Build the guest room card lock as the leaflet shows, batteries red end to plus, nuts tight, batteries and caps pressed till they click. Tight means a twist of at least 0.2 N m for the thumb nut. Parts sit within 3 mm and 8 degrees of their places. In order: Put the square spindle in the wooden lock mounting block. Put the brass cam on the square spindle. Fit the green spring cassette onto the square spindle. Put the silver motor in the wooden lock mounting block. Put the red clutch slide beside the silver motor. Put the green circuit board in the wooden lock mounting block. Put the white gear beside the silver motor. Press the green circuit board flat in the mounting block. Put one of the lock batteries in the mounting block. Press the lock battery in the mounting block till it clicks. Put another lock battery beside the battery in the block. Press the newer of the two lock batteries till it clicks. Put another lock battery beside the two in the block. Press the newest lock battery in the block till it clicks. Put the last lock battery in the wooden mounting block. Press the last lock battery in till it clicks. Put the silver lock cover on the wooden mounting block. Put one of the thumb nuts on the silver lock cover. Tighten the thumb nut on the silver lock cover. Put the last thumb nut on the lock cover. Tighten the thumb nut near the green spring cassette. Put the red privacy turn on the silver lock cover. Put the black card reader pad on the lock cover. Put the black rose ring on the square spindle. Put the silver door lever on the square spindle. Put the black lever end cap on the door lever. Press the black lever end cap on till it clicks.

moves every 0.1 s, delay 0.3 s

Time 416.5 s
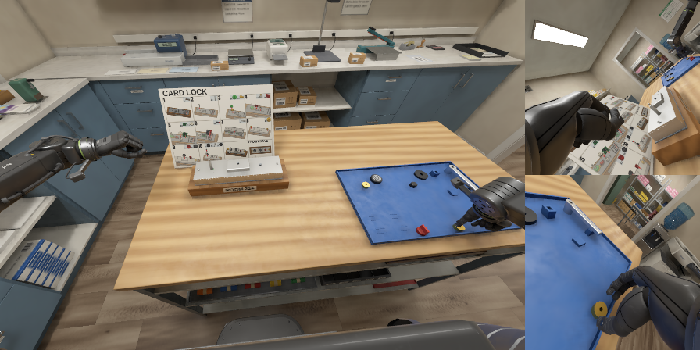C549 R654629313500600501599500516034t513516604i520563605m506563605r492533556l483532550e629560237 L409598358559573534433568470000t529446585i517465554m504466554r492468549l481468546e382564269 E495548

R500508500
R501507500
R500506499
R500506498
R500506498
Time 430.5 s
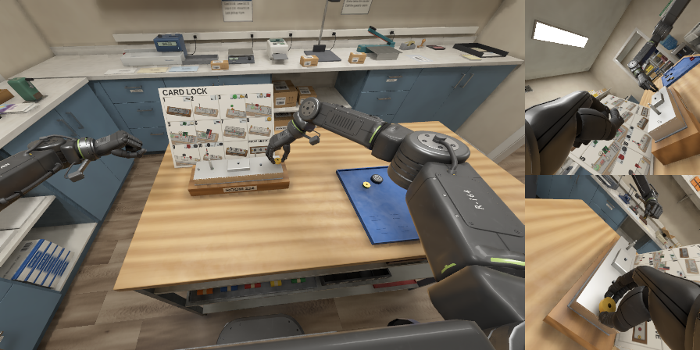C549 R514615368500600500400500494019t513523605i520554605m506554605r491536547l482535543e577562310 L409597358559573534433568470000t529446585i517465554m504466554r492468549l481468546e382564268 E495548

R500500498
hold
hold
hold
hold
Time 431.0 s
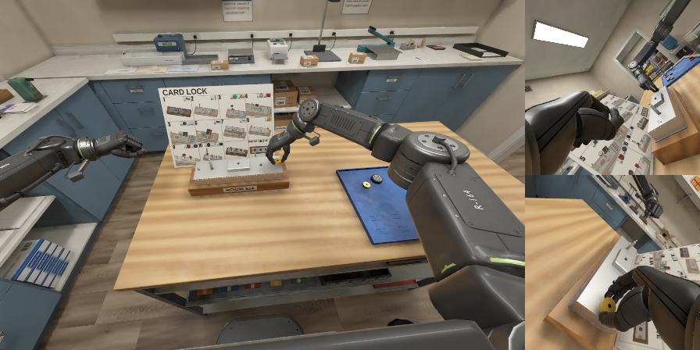C549 R514616368500600500400500494019t513523605i520554605m506554605r491536547l482535543e577563310 L409597358559573534433568470000t529446585i517465554m504466554r492468549l481468546e382564268 E495548

hold
R501500498
hold
hold
R501500499
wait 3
R501500498500508500500
R501500498500516500500e512494496
R501500498500522500500e516491495
R501500498500524500500
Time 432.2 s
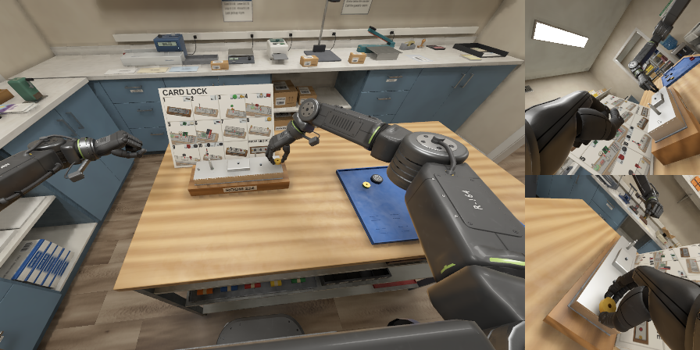C549 R514616368500600500400500494019t513522605i520553605m505554605r491536547l482535543e576563310 L409597358559573534433568470000t529446585i517465554m504466554r492468549l481468546e382564268 E495548

R501501498500525500500
R501501498500525500500t504515496i499493498m500495498
R501500499500525500500
R501500499500524500500
R501500499500524500500
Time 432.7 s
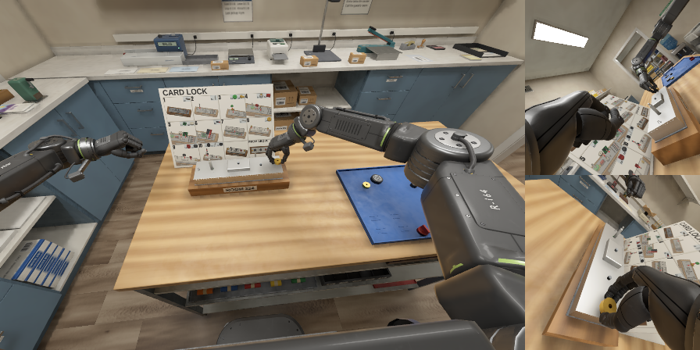C549 R514616368501600499402501521019t511522605i520553605m506554605r491536547l482535543e582560308 L409597358559573534433568470000t529446585i517465554m504466554r492468549l481468546e382564268 E495548

R501500499501524500500e502482499
R501500499501525500500e499480500
R501500499500525500500e496480501
R501500499500525501500e495483501
R501500499500525501500
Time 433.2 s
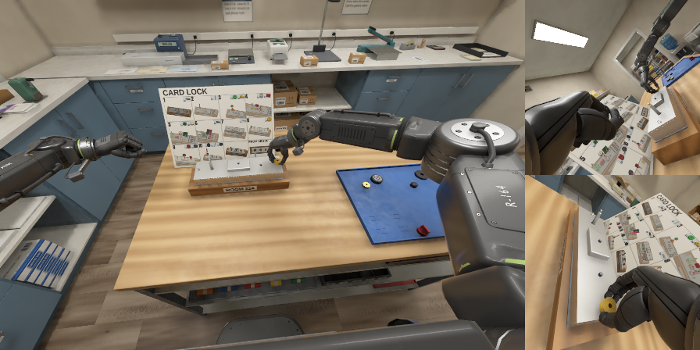C549 R514616368501600500417501556019t512523605i520553605m506554605r491536547l482535543e586554306 L409598358559573534433568470000t529446585i517465554m504466554r492468549l481468546e382564268 E495548

R501501498500525500500
R501501498500525500500
R501500498500525500500
R501500499500525500500
R501500499500525500500
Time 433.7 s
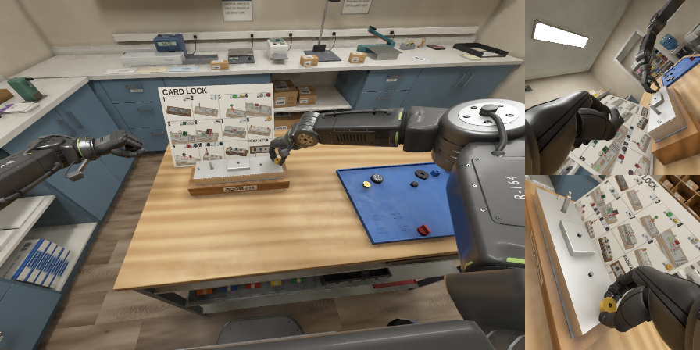C549 R514616368500600500441500581019t513523605i520554605m506555605r491536547l482535543e585546306 L409597358559573534433568470000t529446585i517465554m504466554r492468549l481468546e382564268 E495548

R501500499500525500500
R501500499500525500500e486499506
R501500499500525500500
R501500499500525500500
R500501499500525500500
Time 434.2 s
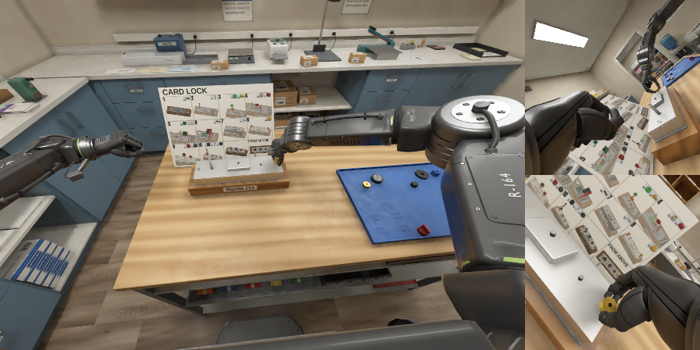C549 R514616368500600500473500596019t513523605i520554605m506555605r491536547l482535543e582546308 L409597358559573534433568470000t529446585i517465554m504466554r492468549l481468546e382564268 E495548

R500500499500525500500
R501500499500525500500
R501500499500525500500
R501500499500525499500e478500506
R501500499500525499500e476495505
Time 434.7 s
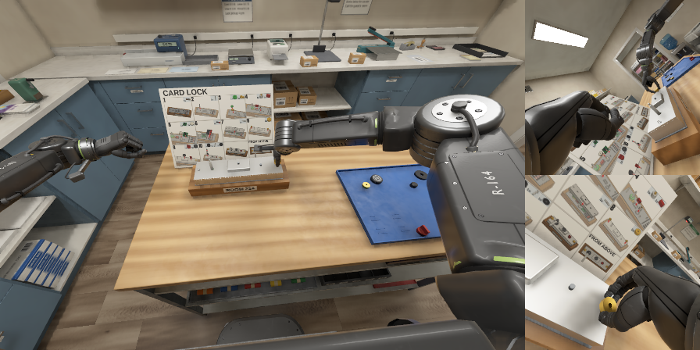C549 R514617368499600500507500600019t513523605i520554605m506555605r491536547l482535543e576546310 L409598358559573534433568470000t529446585i517465554m504466554r492468549l481468546e382564268 E495548

R501499499500523499500e474491505
R501499499500517500500e480493503
hold
hold
hold
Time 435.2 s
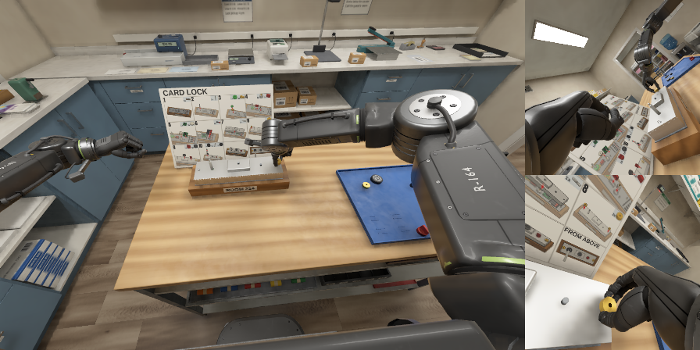C549 R514617368500600500540500592019t513523605i520554605m506555605r491536547l482535543e569546312 L409598358559573534433568470000t529446585i517465554m504466554r492468549l481468546e382565268 E495548

hold
Rt503511497i499493498m500495499
Rt501504499i500498499m500498499
Rt500499500i500501500m500501500
Rt500499500i500501500
Rt500498500i500502500m500502500
Rt500498500i500503500m500503500
Rt500495500i500507500m500506500r500499501l500500501
Rt500494500i500508500m500507500r500498503l501498502
Rr500499505l500499503
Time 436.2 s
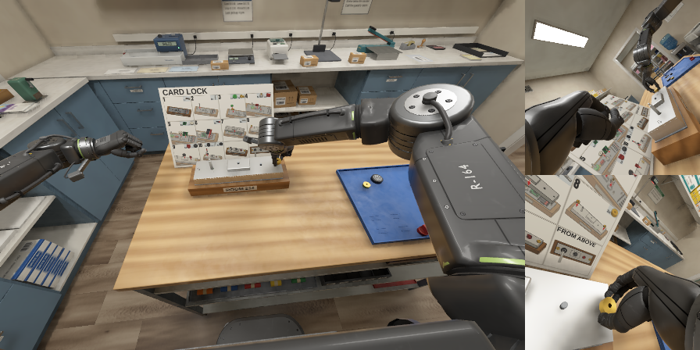C549 R514616368500600500545500589023t513521605i520556606m506556606r491536547l482535543e566544312 L409597358559573534433568470000t529446585i517465554m504466554r492468549l481468546e382564268 E495548

Rr500499504
Rl500500505
Rr500500502
hold
Rr500500502
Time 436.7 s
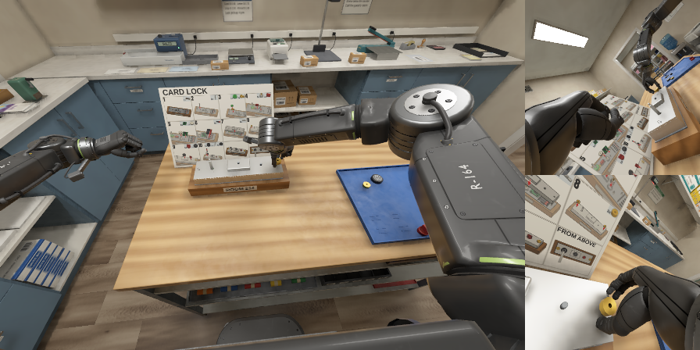C549 R514616368500600500545500589037t513515605i520564605m506564605r491534551l482534545e566544312 L409597358559573534433568470000t529446585i517465554m504466554r492468549l481468546e382564268 E495548

R502499499500499500500e498496500
R502499499500492500500r500500502e503494499
R502499499500483500500e510494497
R502500499500472500500e520496495
R502499499500464500500e526498493
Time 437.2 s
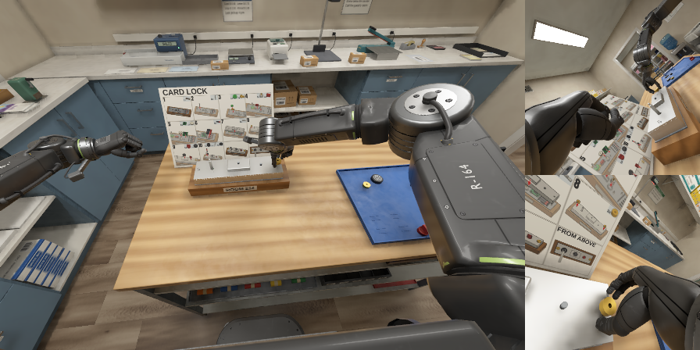C549 R514616368500600500545500590038t513514605i520565605m506564605r491534554l482533550e566544312 L409597358559573534433568470000t529446585i517465554m504466554r492468549l481468546e382564268 E495548

R502499498500458500500e529499492
R502500498500456501500e528500492
R501499499500456501500
R501499499500456501500
R501500499500456501500
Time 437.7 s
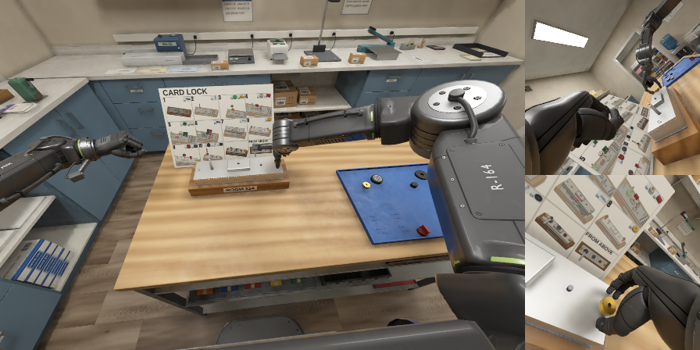C549 R514616368501600499503501600038t513514605i520565605m506564605r491534555l482533550e573542310 L409597358559573534433568470000t529446585i517465554m504466554r492468549l481468546e382564268 E495548

R501500499500456501500
R501499499500456501500
R501498500501456501500
R500498500500456501500
R501499500500456501500
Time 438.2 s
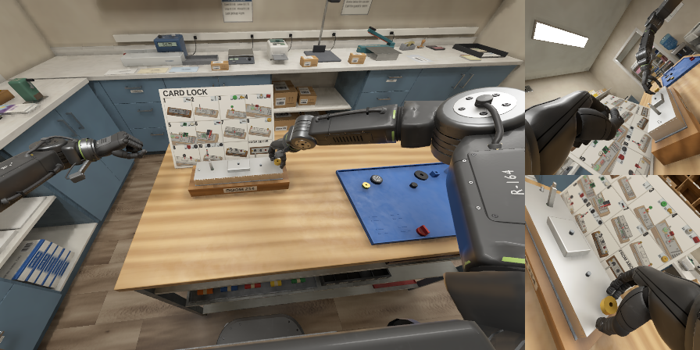C549 R514617368501600498444502583038t513514605i520565605m506564605r491534555l482533550e582543307 L409598358559573534433568470000t529446585i517465554m504466554r492468549l481468546e382565268 E495548

R501500499500456502500
R501500499500455502500
R501499499500455501500
R500499498500456501500e466517512
R500499498500464501500e466508511
